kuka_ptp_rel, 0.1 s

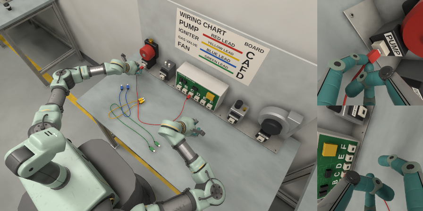R joints 68 27 -68 118 77 -134 -51, 584 -128 1010, 73 -13 -67, -66 12 -74, 35, tips 0 28 102, 21 12 147, -21 12 147. L joints 67 56 -75 84 60 -57 -119, 684 423 922, 72 9 -69, 69 3 72, 19, tips 0 -28 100, 9 -8 145, -9 -8 145. Torso joints 377. Base. Camera 163 -315 1896, 35 39 -85, 70 -71 -3

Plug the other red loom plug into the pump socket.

R: PTP_REL {A1 -0.04, A2 -0.04, A3 0.03, A4 -0.20, A5 -0.16, A6 0.21, A7 -0.26}
R: GRIP(34.9)
L: PTP_REL {A1 0.00, A2 -0.14, A3 0.00, A4 -0.28, A5 0.07, A6 0.09, A7 -0.19}
L: GRIP(6.4)
